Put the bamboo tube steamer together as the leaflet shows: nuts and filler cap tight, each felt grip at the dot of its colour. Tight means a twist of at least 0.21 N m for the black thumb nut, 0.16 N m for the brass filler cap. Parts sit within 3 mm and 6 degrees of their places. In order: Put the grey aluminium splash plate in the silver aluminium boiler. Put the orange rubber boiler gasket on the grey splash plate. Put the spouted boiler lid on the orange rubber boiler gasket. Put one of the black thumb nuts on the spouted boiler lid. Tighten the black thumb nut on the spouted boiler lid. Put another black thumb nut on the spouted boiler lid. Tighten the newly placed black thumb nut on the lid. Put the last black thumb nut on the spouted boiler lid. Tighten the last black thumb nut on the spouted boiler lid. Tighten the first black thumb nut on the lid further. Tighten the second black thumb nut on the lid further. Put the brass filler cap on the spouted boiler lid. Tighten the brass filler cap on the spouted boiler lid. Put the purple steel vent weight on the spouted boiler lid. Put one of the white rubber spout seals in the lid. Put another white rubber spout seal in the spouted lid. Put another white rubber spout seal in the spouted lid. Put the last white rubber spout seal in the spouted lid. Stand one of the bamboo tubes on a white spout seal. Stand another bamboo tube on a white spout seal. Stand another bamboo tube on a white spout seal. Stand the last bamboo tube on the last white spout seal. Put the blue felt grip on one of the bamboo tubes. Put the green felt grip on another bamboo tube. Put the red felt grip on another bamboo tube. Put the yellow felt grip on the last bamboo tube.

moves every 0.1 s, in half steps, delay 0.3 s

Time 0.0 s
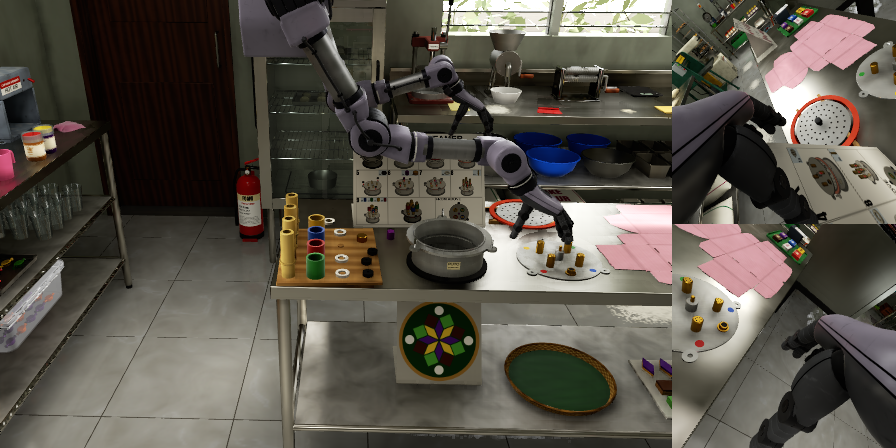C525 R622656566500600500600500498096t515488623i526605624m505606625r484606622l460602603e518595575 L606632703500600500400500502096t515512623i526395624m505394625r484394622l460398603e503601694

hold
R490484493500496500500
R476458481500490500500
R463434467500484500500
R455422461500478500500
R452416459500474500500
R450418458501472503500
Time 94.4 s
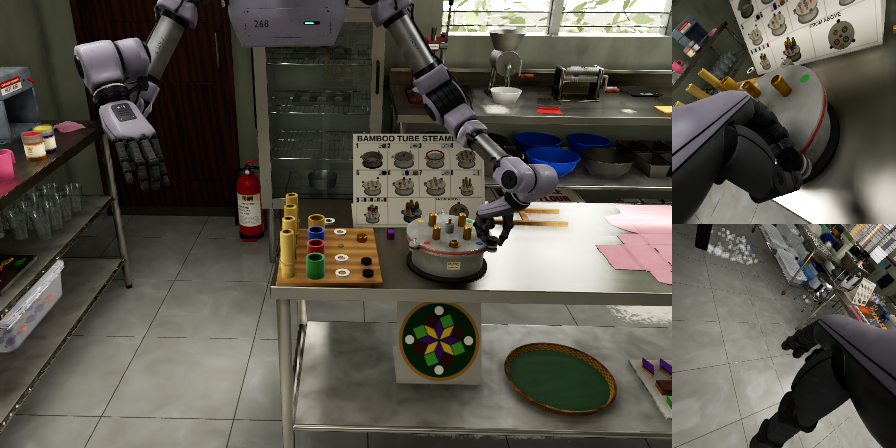C525 R408598514500600500569500427096t515488623i526605624m505606625r484606622l460602603e374591598 L602672594500600500570500428025t516474624i522434625m505436625r488457556l472460551e570591628

L501498503500402500500t500505500i501494500m500494500r500500501l500500501
L501498503500392500500t500507499i501493500m500492500r500501505l500501504
L501500503500392500500t500504500r500501506l500501505
L500500500497392501500r500501505
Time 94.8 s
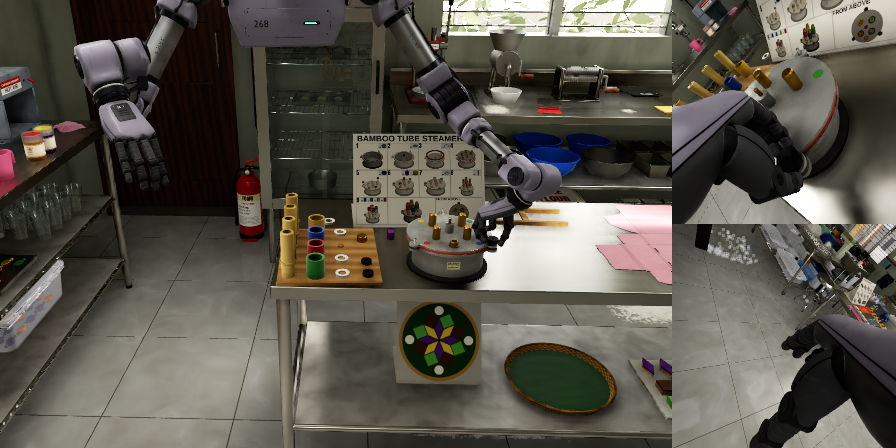C525 R408598514500600500569500427096t515488623i526605624m505606625r484606622l460602603e374591598 L602672594501600500590499456029t515477625i522432625m505434625r488457555l472460550e576588634

L500498500497390501500t500499500r500501505l500501504
L500498500497392501500r500501505l500501504
L500498500497390501500
L499500502497392501500
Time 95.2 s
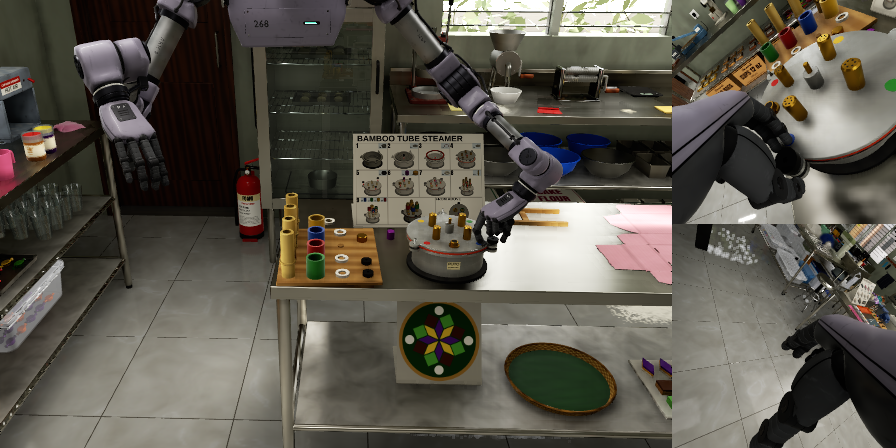C525 R408598514500600500569500427096t515488623i526605624m505606625r484606622l460602603e374591598 L603672594501600501595498531041t515482624i523425625m505426625r488459561l473461555e584581653

L499500502497404501500
L497500501496418498500
L498500499496428498500
L498500499496432498500
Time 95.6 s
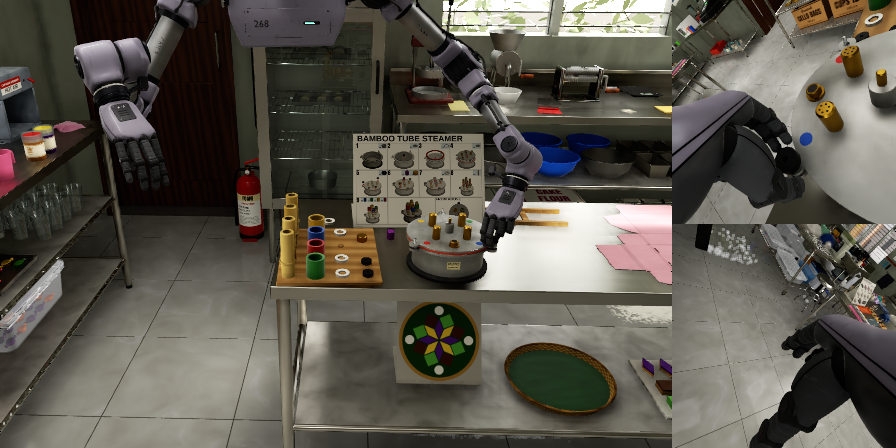C525 R408598514500600500569500427096t515488623i526605624m505606625r484606622l460602603e374591598 L603672594501600502554498584040t515481624i523425625m505426625r489460566l473462559e586574667

L498498499498432499500
L496498498498434499500
L497500496496432498500
L498502499497424496500
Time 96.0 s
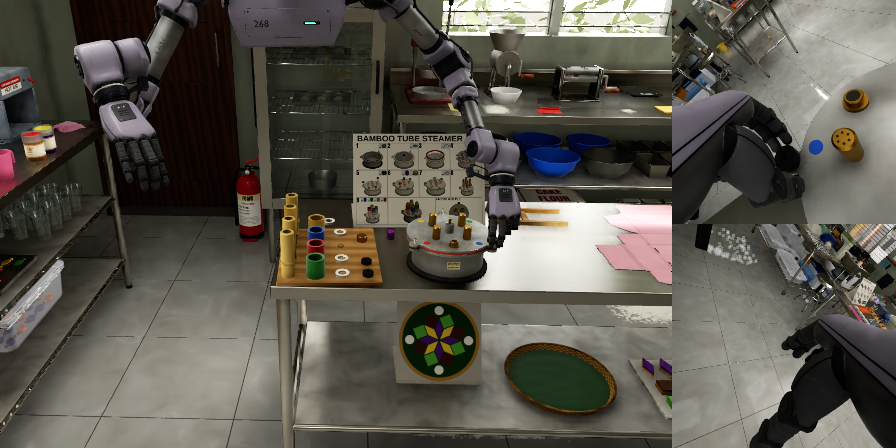C525 R408598514500600500569500427096t515488623i526605624m505606625r484606622l460602603e374591598 L603672594500600502496498600040t515481624i523425625m505426625r489460566l473462559e576578680

L498500499499416497500
L499500497499410497500
L499500497499400497500
L499500497499394497500
